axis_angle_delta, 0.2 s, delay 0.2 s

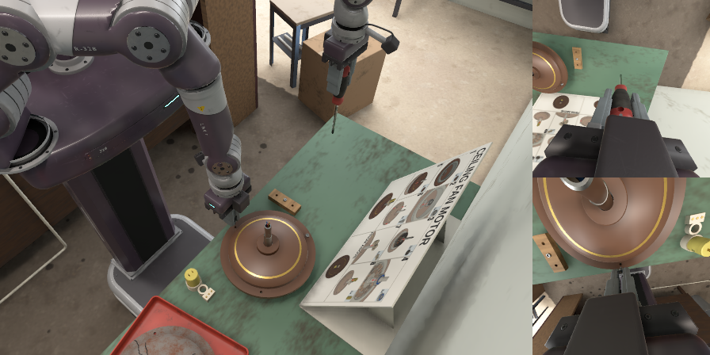R 315 42 75, -1 0 -100, 1 -100 0, 7. L 361 370 271, 0 0 -100, 5 100 0, 33. Base. Camera 679 -282 865, -38 47 -80, 78 63 0

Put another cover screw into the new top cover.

right position: 0.1 0.0 -0.7; rotation: 0.54 0.17 -0.82 0.1; gripper: 0.0
left position: 0.0 0.0 0.0; gripper: 2.3
base: 0.0 0.0 0.0
